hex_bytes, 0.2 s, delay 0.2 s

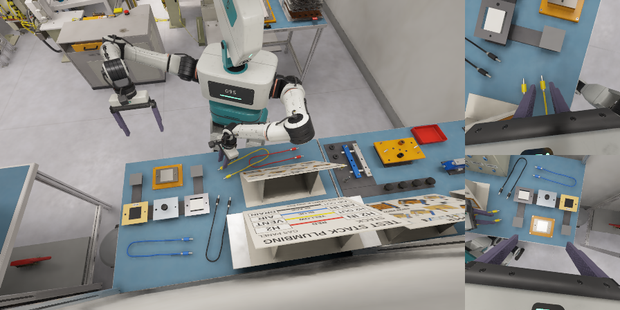R -373 722 495, 4 97 -26, -99 0 -16, 128. L -63 997 473, -20 97 -11, -52 0 86, 36. Base. Camera 1060, -1 89 46, 100 1 0

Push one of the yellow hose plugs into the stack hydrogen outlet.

8008008008008008000007E780B8947F07FC814B8A800800800
